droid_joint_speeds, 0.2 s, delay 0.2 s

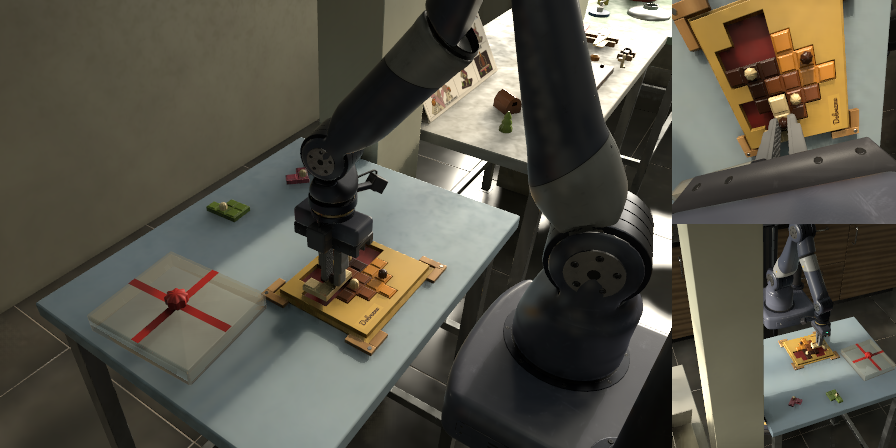R joints -11 31 110 0 39 -80, 402 67 47, 0 0 -100, -100 -2 0, 13. Torso joints 517. Base. Camera 2 622 660, 46 -65 -60, -81 -58 0

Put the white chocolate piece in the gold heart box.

[0.00, 0.05, 0.01, 0.00, -0.06, 0.00, 0.91, 0.000, 0.000, 0.000, 0.00]
